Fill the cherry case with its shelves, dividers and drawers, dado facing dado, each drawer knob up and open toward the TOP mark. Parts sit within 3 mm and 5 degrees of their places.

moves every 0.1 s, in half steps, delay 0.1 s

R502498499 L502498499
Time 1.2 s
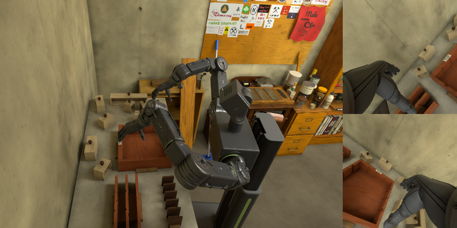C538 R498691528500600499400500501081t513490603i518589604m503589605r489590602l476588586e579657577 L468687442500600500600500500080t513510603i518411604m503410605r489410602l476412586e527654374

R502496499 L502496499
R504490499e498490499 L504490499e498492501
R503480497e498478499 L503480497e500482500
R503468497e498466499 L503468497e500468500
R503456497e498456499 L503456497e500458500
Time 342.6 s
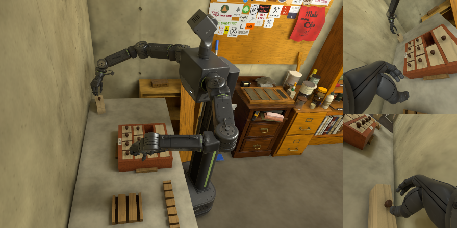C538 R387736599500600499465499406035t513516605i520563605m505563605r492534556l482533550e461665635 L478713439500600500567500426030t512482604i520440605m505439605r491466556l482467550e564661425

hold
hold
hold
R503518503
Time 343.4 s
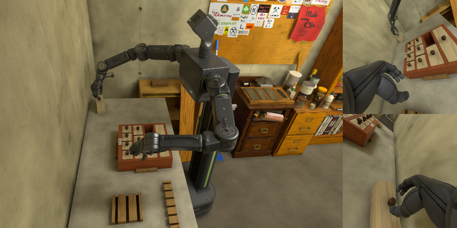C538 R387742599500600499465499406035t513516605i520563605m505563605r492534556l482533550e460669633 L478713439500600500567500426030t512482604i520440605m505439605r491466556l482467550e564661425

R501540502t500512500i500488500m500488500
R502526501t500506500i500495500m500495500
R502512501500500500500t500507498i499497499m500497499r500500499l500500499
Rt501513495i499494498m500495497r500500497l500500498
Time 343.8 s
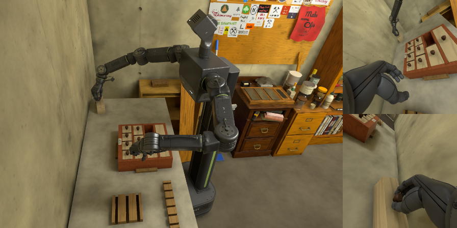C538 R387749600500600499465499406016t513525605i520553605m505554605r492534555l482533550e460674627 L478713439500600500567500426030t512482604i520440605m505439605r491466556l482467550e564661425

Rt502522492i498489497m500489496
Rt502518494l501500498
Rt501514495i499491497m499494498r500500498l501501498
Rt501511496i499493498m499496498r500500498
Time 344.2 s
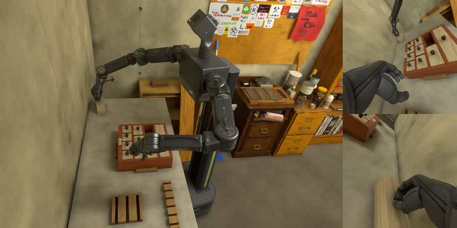C538 R387749600500600499465499406009t513529604i519551605m506550604r492534553l482533548e459675627 L478713439500600500567500426030t512482604i520440605m505439605r491466556l482467550e564661425

Rr499500498l500500498
Rm500499500r499500498l500500498
Rr500500498
hold
Rm500498499r500501498l500500498
hold
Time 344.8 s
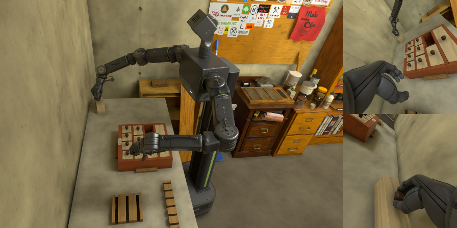C538 R387749600500600499465499406008t513530603i520552605m505548604r492535549l482534544e459675627 L478713439500600500567500426030t512482604i520440605m505439605r491466556l482467550e564661425

R504496501
R504486501
R504470501t501510497r500501499l500501500
R504448501
R504428499
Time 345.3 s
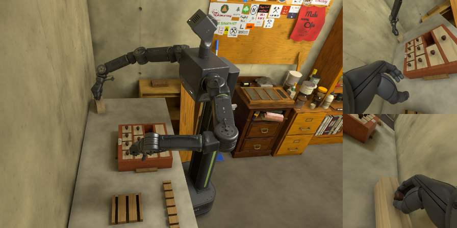C538 R387746600500600499465499406008t512530603i520552605m505548604r492536547l482534543e460672630 L478713439500600500567500426030t512482604i520440605m505439605r491466556l482467550e564661425

R504410501t502511496i499492497m500497498
R504398501t502513495i499491497m500496498
R504398501t503515494i498490496m500495497
R504408501t503516494i498489496
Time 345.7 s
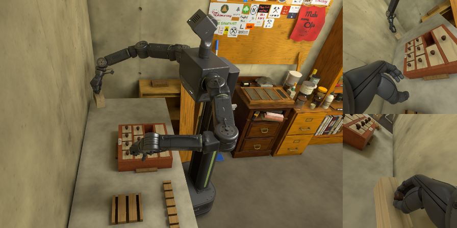C538 R387732600500600499465499406007t513530603i520552605m505548604r492536547l482535543e461665636 L478713439500600500567500426030t512482604i520440605m505439605r491466556l482467550e564661425

R504426501t503516494i498488496m500494497
R504442501
R504464501
hold
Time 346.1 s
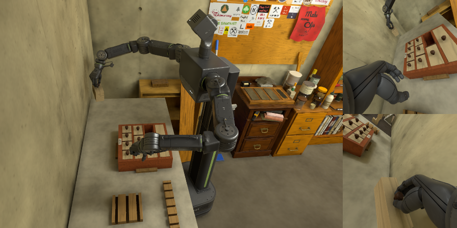C538 R387720600500600499465499406007t513530603i520552605m505548604r492536547l482535543e463659640 L478713439500600500567500426030t512482604i520440605m505439605r491466556l482467550e564661425

hold
hold
hold
R516498489
R529498477500502500500
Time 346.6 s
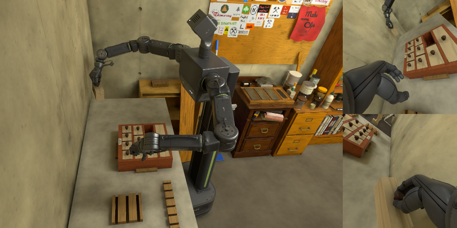C538 R388719600500600499465499406007t513530603i520552605m505548604r492536547l482535543e463658641 L478713439500600500567500426030t512482604i520440605m505439605r491466556l482467550e564661425

R549496462500504500500
R566496449499506498500
R588498432499508498500
R605498418498508499500
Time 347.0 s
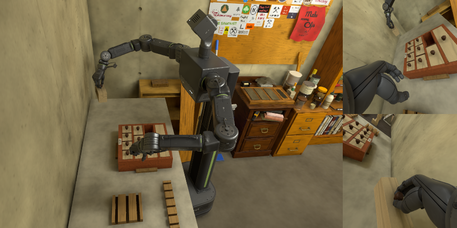C538 R395719593501600500463500407007t513530603i520552605m505548604r492536547l482535543e466657645 L478713439500600500567500426030t512482604i520440605m505439605r491466556l482467550e564661425

R618498408498510499500e524482530
R626498404497510497500e517482520
R628498399497510497500e504480507
R628498399497510497500e499492496
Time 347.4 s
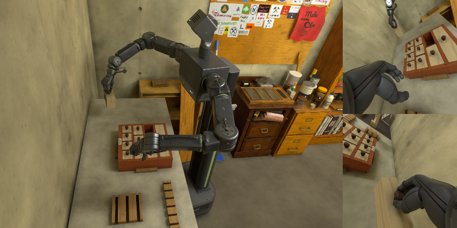C538 R417719576501600499456500410007t513530603i520551605m505548604r492536547l482535543e471653651 L478713439500600500567500426030t512482604i520440605m505439605r491466556l482467550e564661425

R628498399497510497500e487496485
R628498399499510496500
R629498401499510496500
R629498401497510497500
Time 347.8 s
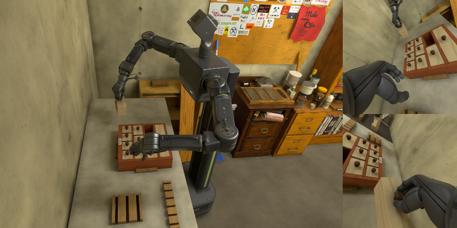C538 R438719558503600499451500413007t513530603i520551605m505548604r492536547l482535543e468653648 L478713439500600500567500426030t512482604i520440605m505439605r491466556l482467550e564661425

R629500401497512497500
R629500401497512497500
R629500401497512497500e442534392
R627498401497510497500e444538377
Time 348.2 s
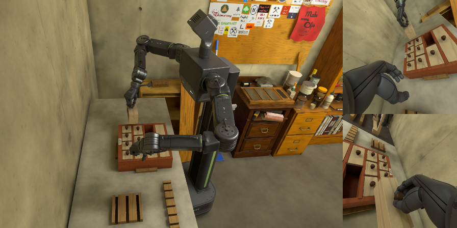C538 R456720544504600498446500416007t513530603i520551605m505548604r492536547l482535543e462657640 L478713439500600500567500426030t512482604i520440605m505439605r491466556l482467550e564661425

R620496405495510497500e453538364
R612498414497508497500
R592512431498508499500
R570528448498506499500e490536398
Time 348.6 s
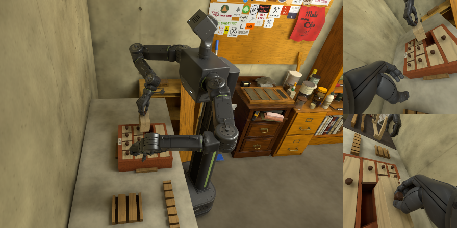C538 R476720527505600496442500419007t513530603i520551605m505548604r492536547l482535543e454663618 L478713438500600500567500426030t512482604i520440605m505439605r491466556l482467550e564661425

R543540470e496518430
R521542487t504516494e499510463
R508530500
hold
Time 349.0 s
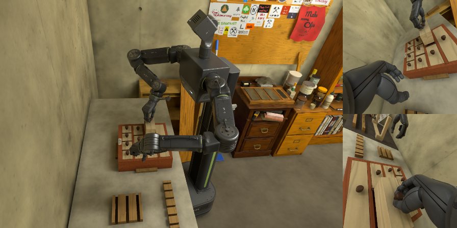C538 R483726522505600495440499420007t514530603i520551605m505547603r492536547l482535543e452668605 L478713438500600500567500426030t512482604i520440605m505439605r491466556l482467550e564661425

hold
hold
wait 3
R499498504
hold
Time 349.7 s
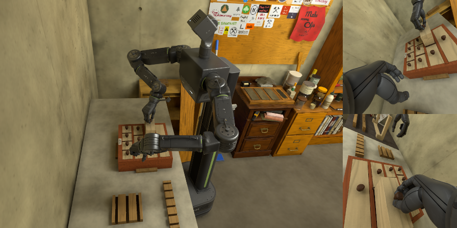C538 R483727522505600495440499420007t514530604i520552605m505547603r492536547l482535543e452669604 L478713438500600500567500426030t512482604i520440605m505439605r491466556l482467550e564661425

R499498504
hold
hold
R498500507499498498500
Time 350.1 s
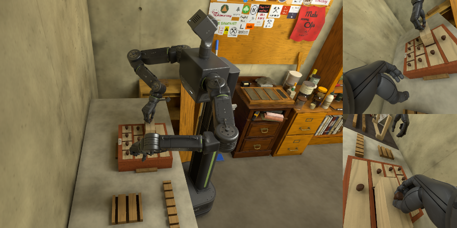C538 R483727522505600495440499420007t514530604i520552605m505547603r492536547l482535543e452669605 L478713439500600500567500426030t512482604i520440605m505439605r491466556l482467550e564661425

R497500511497494497500
R497502511
hold
R501502504
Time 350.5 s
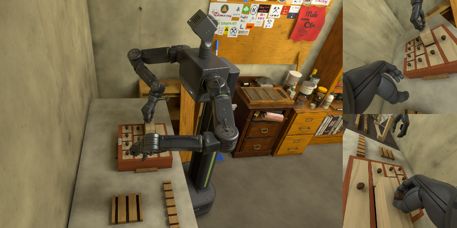C538 R482727523507600494442499418007t514530604i520552605m505547603r492536547l482535543e453668607 L478713439500600500567500426030t512482604i520440605m505439605r491466556l482467550e564661425

R501504502499500498500
R501504502
R501504502
R501506504
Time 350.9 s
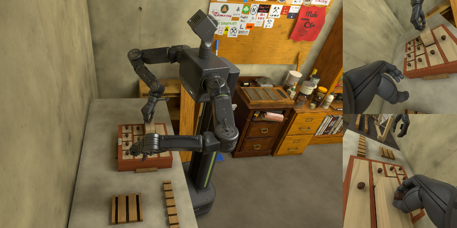C538 R482728523508600494442500418007t514530604i520552605m505547603r492536547l482535543e453669608 L478713438500600500567500426030t512482604i520440605m505439605r491466556l482467550e564661425

R501506504
R501508504
R499508504t502515495i497487496
R499508504
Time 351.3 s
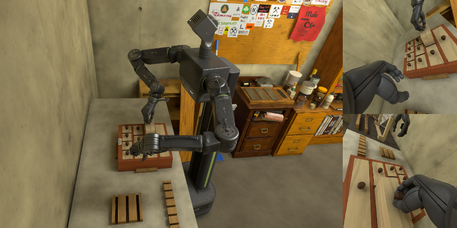C538 R482729523508600494442499418007t514531603i521552605m505547603r492536547l482535543e453669608 L478713438500600500567500426030t512482604i520440605m505439605r491466556l482467550e564661425

hold
hold
R498502507
R498498507
R498492507
